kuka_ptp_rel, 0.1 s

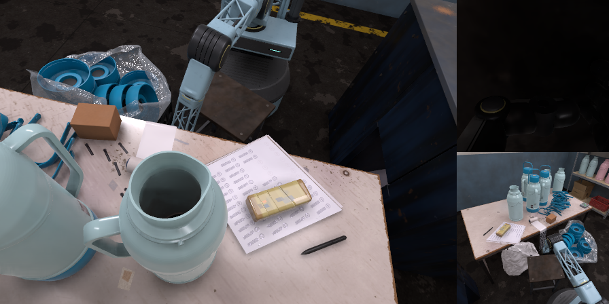R joints 11 77 -7 86 10 22 137, 679 -196 13, -10 -4 -99, -93 -36 10, 22, tips 0 32 136, 30 76 177, 0 77 177, -30 76 178. Torso joints 7. Camera 1231 33 1237, -52 0 -85, -19 97 12

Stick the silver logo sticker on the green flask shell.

PTP_REL {A1 0.66, A2 -0.29, A3 0.79, A4 0.36, A5 0.11, A6 -1.17, A7 -0.59}
GRIP(7.0)
